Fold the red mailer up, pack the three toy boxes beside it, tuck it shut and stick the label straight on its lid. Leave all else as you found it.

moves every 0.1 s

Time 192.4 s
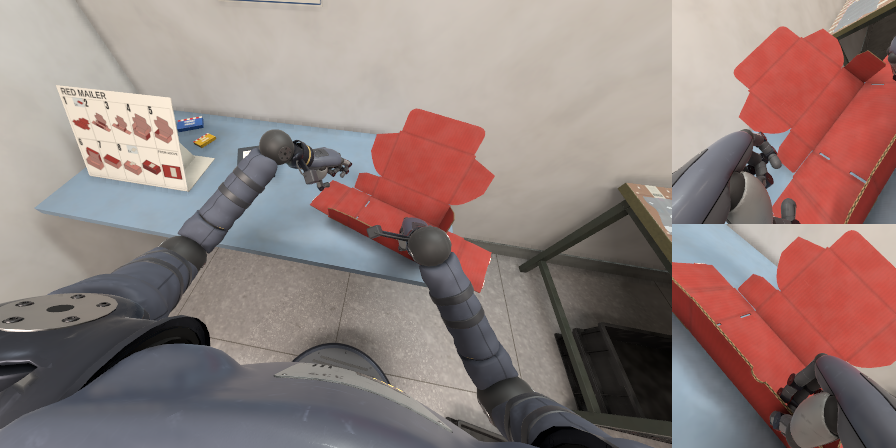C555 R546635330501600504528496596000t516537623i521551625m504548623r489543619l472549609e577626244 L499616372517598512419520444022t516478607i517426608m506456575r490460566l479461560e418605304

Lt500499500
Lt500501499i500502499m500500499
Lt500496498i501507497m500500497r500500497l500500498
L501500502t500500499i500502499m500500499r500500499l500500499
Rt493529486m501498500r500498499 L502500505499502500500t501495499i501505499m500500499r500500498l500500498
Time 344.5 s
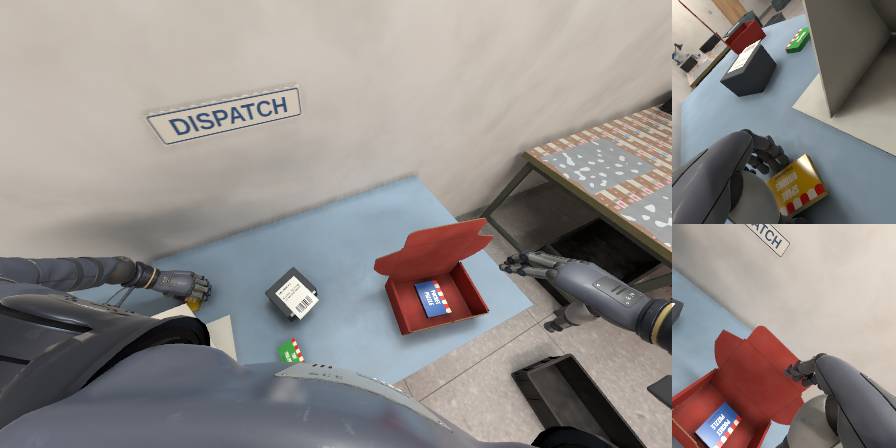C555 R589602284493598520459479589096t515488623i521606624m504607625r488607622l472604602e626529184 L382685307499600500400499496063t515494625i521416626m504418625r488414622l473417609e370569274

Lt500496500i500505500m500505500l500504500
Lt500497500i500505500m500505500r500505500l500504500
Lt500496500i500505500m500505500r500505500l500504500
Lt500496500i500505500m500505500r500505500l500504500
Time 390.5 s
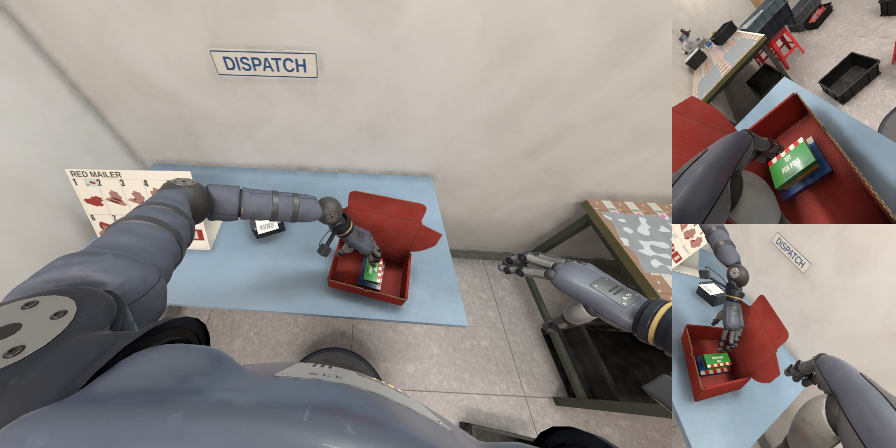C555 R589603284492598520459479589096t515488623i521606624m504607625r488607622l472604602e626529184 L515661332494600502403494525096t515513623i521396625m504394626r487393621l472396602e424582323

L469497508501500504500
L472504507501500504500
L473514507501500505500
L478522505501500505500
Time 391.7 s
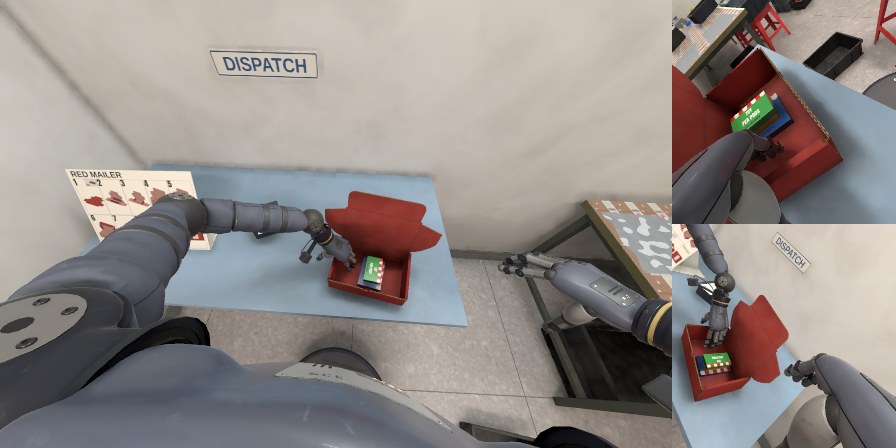C555 R589603284493598520459479589096t515488623i521606624m504607625r488607622l472604602e626529184 L499681336485599504405484525096t515513623i521396625m504394626r487393621l472396602e421588318

hold
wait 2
R500503500
R500506500e500506500 Le498501502
R500509500e499511499 Le496503503
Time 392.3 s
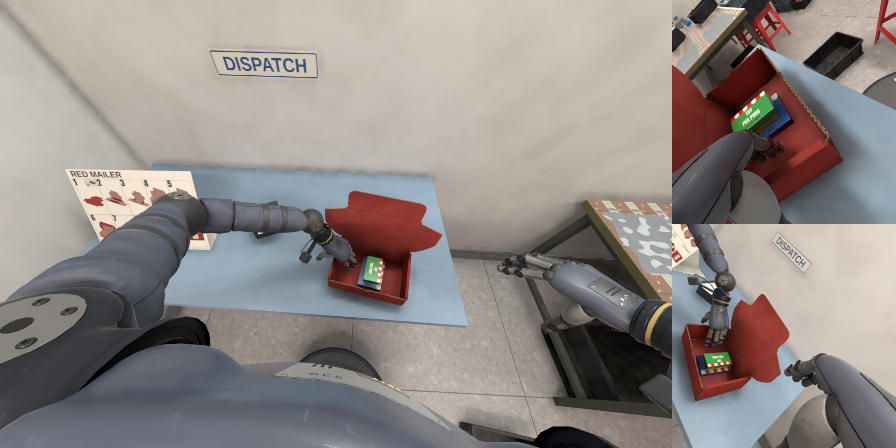C555 R589603284493598520459479589096t515488623i521606624m504607625r488607622l472604602e626530185 L499680336485599504404484525096t515513623i521396625m504394626r487393621l472396602e421588319

R500511500e499513499 L500499500e495505503
R500513500e500514500 Le495505503
R499516500e500516500 L500499500e494507503
R500518500e500519500 Le494509502
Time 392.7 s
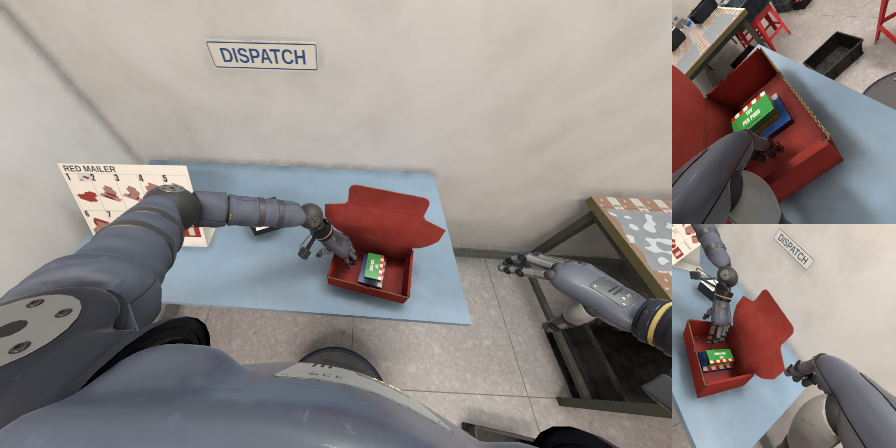C555 R589603284493598520459479589096t515488623i521606624m504607625r488607622l472604602e626529185 L499673336485599504404484525096t515513623i521396625m504394626r487393621l472396602e418584320

R500519500e500520500 Le494509502
R500520500e500519500 Le494509503
R500521500e500521500 Le494511503
R500521500e500522499 Le494511502
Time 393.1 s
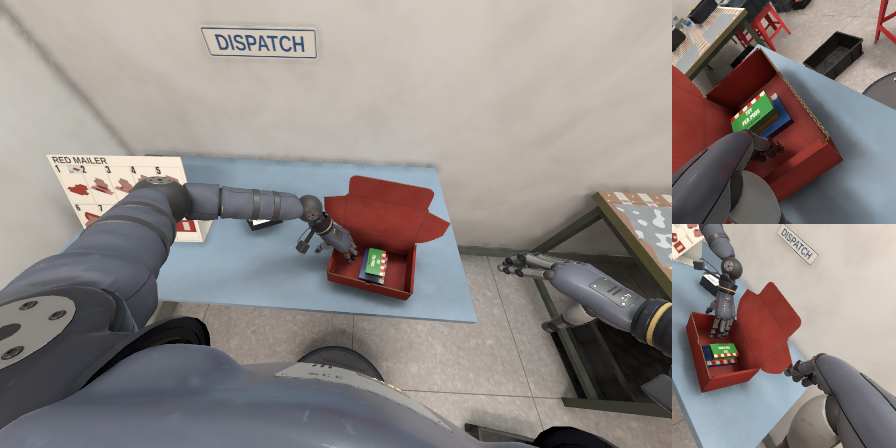C555 R589603284492598520459479589096t515488623i521606624m504607625r488607622l472604602e626529185 L498665336485599504405484525096t515513623i521396625m504394626r487393621l472396602e416579321

R500521500e500521500 Le495510502
R500521500e500520500 Le495510502
R500520500e499521499 Le495511502
R500518500e499520499 Le496510501
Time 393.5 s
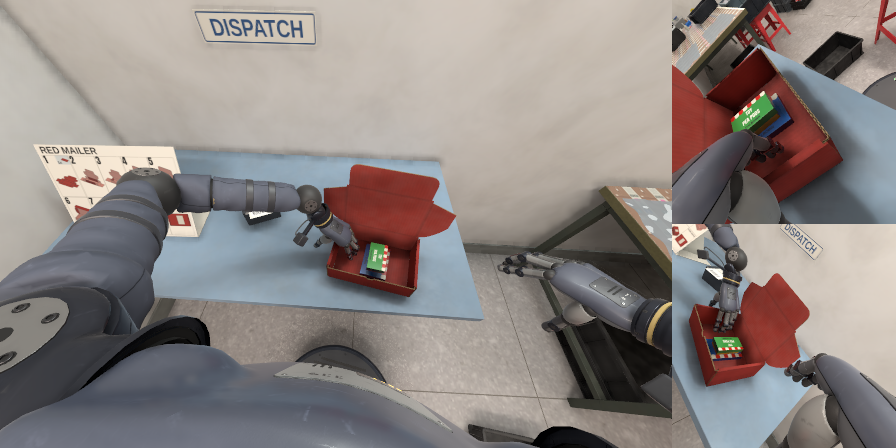C555 R589603284492598520459479589096t515488623i521606624m504607625r488607622l472604602e626529185 L498655336485599504404484525096t515513623i521396625m504394626r487393621l472396602e413575322

R499515500e500517499 L500500500e497509501
R499513499e500513500 Le497507501
R500511499e500511500 Le498506501
R500509500e500508500 L500501500e499505501
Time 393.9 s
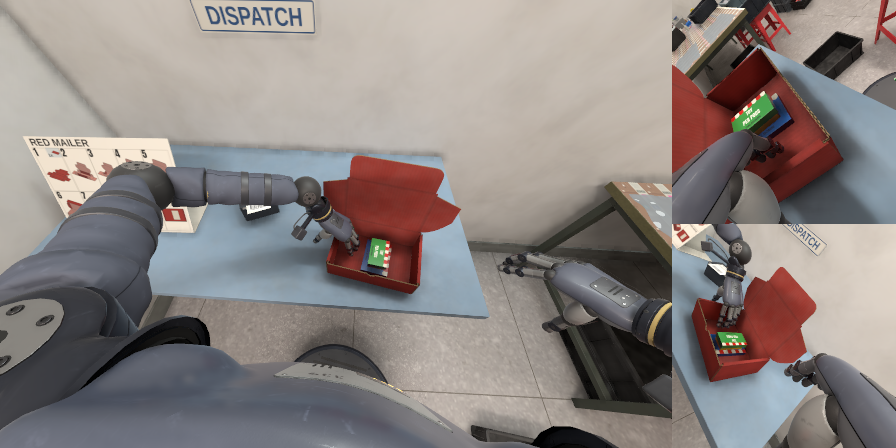C555 R589603284493598520459479589096t515488623i521606624m504607625r488607622l472604602e626530184 L498649336485599504404484525096t515513623i521396625m504394626r487393621l472396602e412572322

R500506500
R500503500
hold
hold
hold
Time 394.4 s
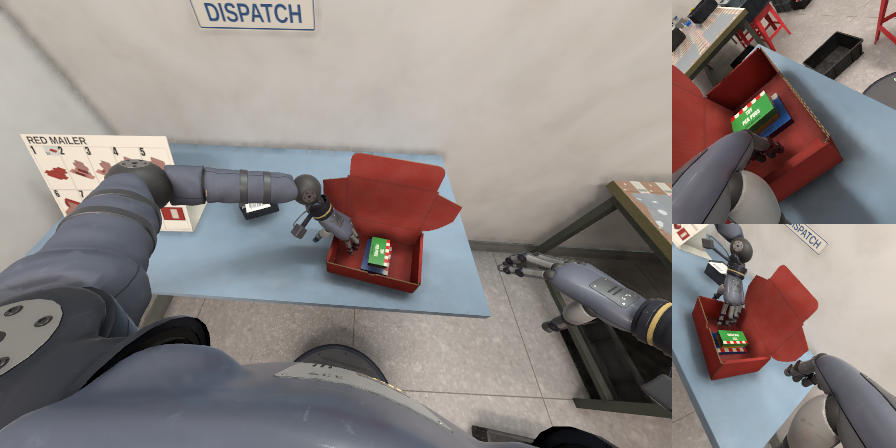C555 R589603284493598520459479589096t515488623i521606624m504607625r488607622l472604602e626529185 L498648336485599504405484525096t515513623i521396625m504394626r487393621l472396602e412571322

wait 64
Ri501500500r500499500
Rm501500500r500480501l501492504
Ri502500500m502500500r501449487l504464506
Ri502501500r502437458l507439486
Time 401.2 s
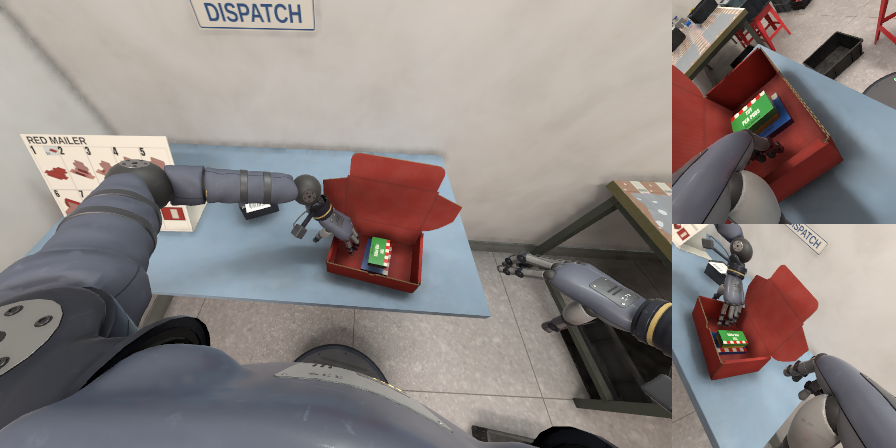C555 R589603284493598520459479589096t515488623i522604625m505607625r488570617l474581609e626529185 L498648336485599504405484525096t515513623i521396625m504394626r487393621l472396602e412571322

Rr502456447l506445457
Rr501484459l502472455
hold
Rr500500495l501500493
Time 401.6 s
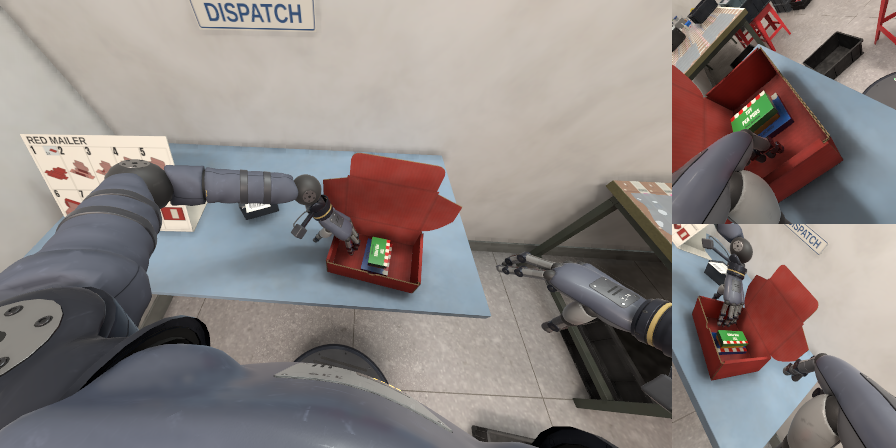C555 R589603284493598520459479589096t515488623i524606624m506607625r490540568l478539563e626529185 L498648336485599504405484525096t515513623i521396625m504394626r487393621l472396602e412571322

Rr500500498l501500498
Rl501500498
R499499501501500501500l501500498
R497497504502500502500l500500498
R493494508505499503500l500500498
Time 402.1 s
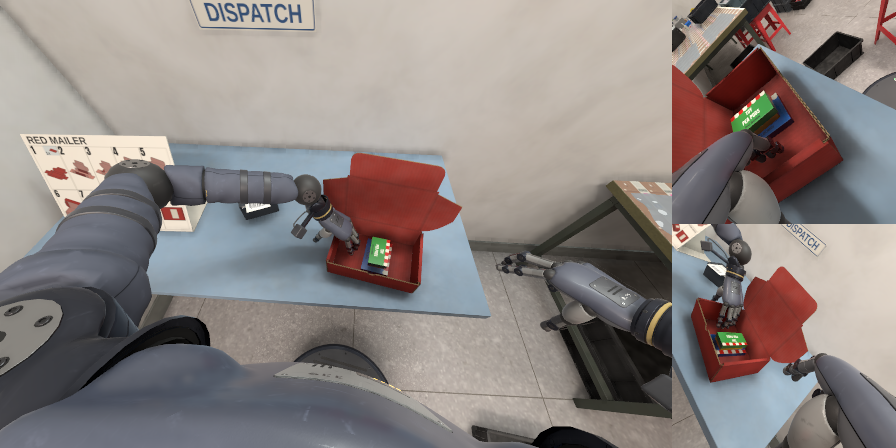C555 R589603285491597521460477589096t516488623i524606624m506607625r490540566l479539561e626530185 L498648336485599504405484525096t515513623i521396625m504394626r487393621l472396602e412571322

R490491513508499505500
R488488517510499507500
R487484521512500509500
R486481525515501510500
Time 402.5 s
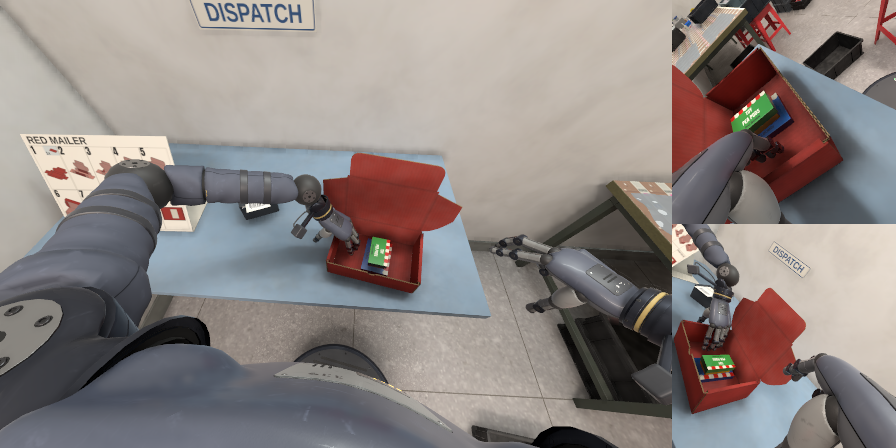C555 R583597292481592534462461584096t516488623i524606624m506607625r490540566l478539560e628534187 L498648336485599504405484525096t515513623i521396625m504394626r487393621l472396602e412571322

R488477527517503510500
R490474529518505511500e508515513 Le500500499
R494472531519507511500
R499472532519510511500e510519518
